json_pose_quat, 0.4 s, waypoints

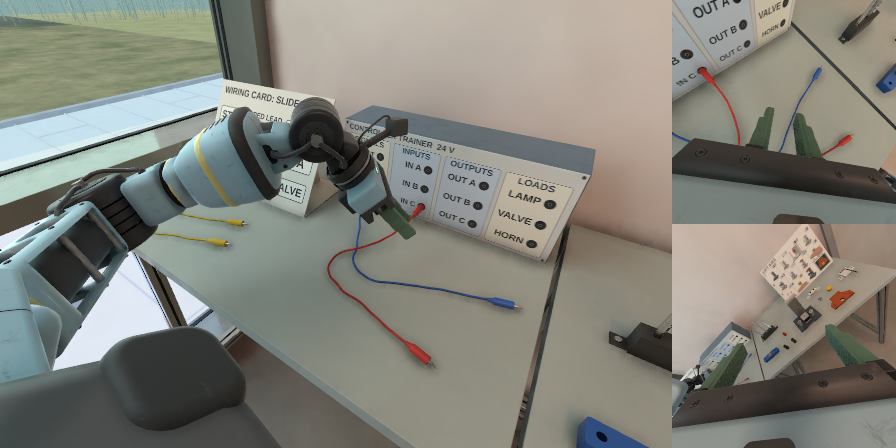R 191 -402 413, 91 4 -42, -15 -89 -42, 110. L 570 282 114, 48 -45 -75, -69 -73 0, 29. Base. Head 45 36. Camera 193 62 424, 57 57 -59, 70 -71 0
{"right": {"position": [0.191, -0.402, 0.413], "rotation": [0.141, -0.822, 0.182, -0.521], "gripper": 0.110}, "left": {"position": [0.570, 0.282, 0.114], "rotation": [0.129, 0.870, -0.347, 0.325], "gripper": 0.029}, "base": [0.000, 0.000, 0.000], "head": [0.782, 0.634]}

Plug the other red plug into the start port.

{"right": {"rotation": [0.140, -0.822, 0.181, -0.521]}, "left": {"position": [0.516, 0.250, 0.111], "rotation": [0.198, 0.774, -0.530, 0.285]}}
